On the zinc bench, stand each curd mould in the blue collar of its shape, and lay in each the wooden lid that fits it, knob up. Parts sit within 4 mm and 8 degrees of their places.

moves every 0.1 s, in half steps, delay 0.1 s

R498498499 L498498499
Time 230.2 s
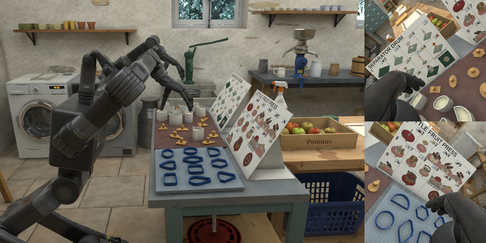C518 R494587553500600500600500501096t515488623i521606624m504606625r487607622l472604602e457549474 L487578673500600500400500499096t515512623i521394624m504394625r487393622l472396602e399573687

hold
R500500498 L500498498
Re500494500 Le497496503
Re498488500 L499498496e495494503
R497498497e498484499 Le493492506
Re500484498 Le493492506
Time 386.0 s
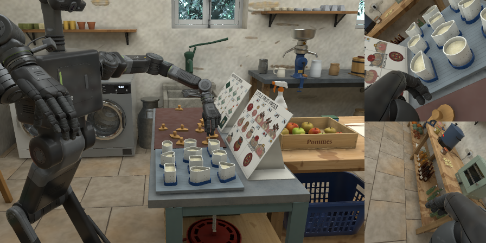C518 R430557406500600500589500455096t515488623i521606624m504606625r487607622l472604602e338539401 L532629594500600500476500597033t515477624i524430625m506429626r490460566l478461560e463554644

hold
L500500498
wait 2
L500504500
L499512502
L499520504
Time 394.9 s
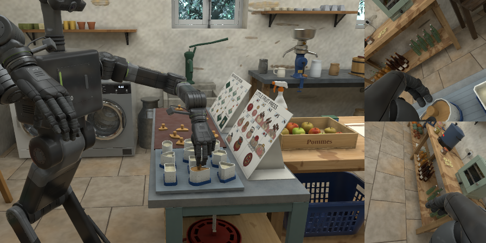C518 R431557405500600500589500455096t515488623i521606624m504606625r487607622l472604602e338539401 L515618501501600498478502598024t515473624i524434625m507434625r490459562l479461556e492569601

L483474603500510500500t500504500i500496500m500496500r500501504l500500504
L480486616500512500500r500500502
L479494621500512502500
L480496618500512502500
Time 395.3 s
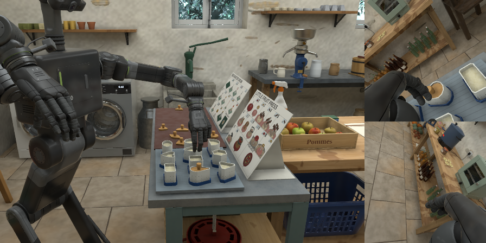C518 R430557406500600500589500455096t515488623i521606624m504606625r487607622l472604602e337539401 L512614520501600498485502599031t515476624i524430625m507430625r490460566l478461559e483564621

L480500616502512501500
L480500616502512501500
L480500618502512501500
L481500620500514500500
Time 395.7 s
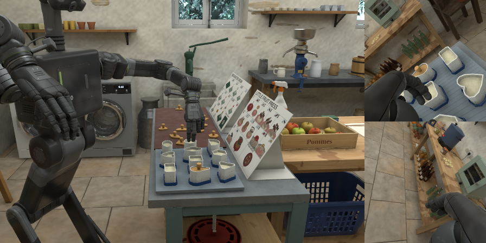C518 R430557406500600500589500455096t515488623i521606624m504606625r487607622l472604602e337539401 L508614544501600499493501600032t515477624i524430625m507430625r490460566l478461560e470557638

L482500616500514500500
L482500618502512501500
L482504616502512501500
L482510616502512501500
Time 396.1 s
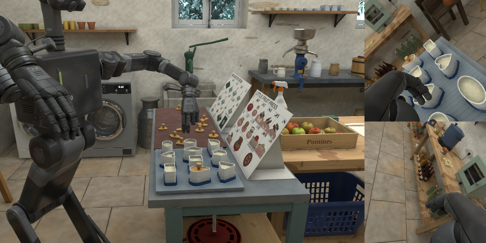C518 R430557406500600500589500455096t515488623i521606624m504606625r487607622l472604602e337539401 L504614568501600500502500600032t515477624i524430625m507430625r490460566l478461560e456547649

L482522608500512500500
L485534595500512500500e463480516
L489548571
L494554543502506501500
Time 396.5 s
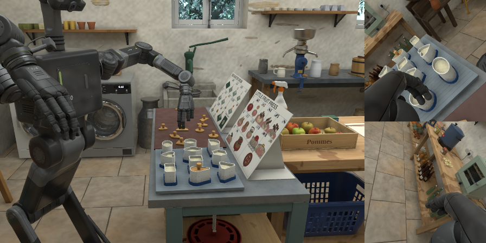C518 R430557406500600500589500455096t515488623i521606624m504606625r487607622l472604602e338539401 L500620589501600499510501600032t515477624i524430625m507430625r490460566l478461560e447541652

L497550519
L501540506
L502522500500500500500
hold
